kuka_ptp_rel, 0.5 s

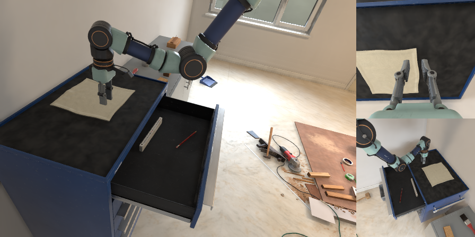R joints -23 21 89 0 -110 23, 420 179 1070, 0 0 -100, 0 100 0, 28. Torso joints 513. Camera 60 784 1532, 10 -79 -61, -96 -24 15

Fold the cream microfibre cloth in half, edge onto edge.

PTP_REL {A1 0.01, A2 -0.05, A3 0.16, A4 0.00, A5 -0.12, A6 -0.01}
SET_torso({t1 -45.9})
